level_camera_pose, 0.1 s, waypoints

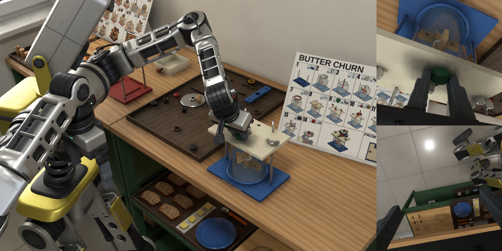R -261 638 747, 0 100 0, -71 0 70, 110. L 94 788 1050, 29 88 38, -80 0 60, 24. Base. Camera 970, -4 58 81, 100 7 0
R435659437500600500429500570110 L523697513529588538420500560024 B500500500

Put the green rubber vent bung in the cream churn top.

R435660437500600500429500570110 L523699512528588538420500559000
